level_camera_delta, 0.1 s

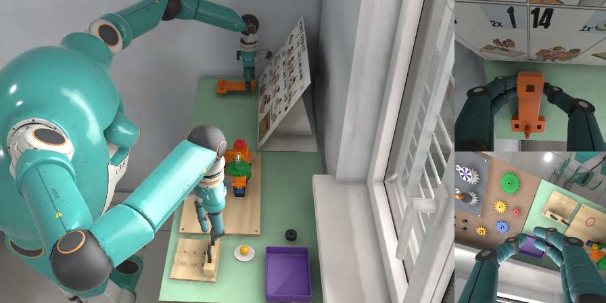R -54 851 754, 0 100 0, -35 0 94, 11, tips 0 -15 145, 12 13 146, -12 14 147. L 51 1076 1657, 0 100 0, -6 0 -100, 34, tips 0 26 144, 12 -25 146, -12 -25 146. Base. Camera 1114, -2 65 76, 100 3 0

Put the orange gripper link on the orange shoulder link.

R500500500500500500501t500500500i500500500m500500500 L495477458500500500485t500475491i500521493m500522493 B500500500
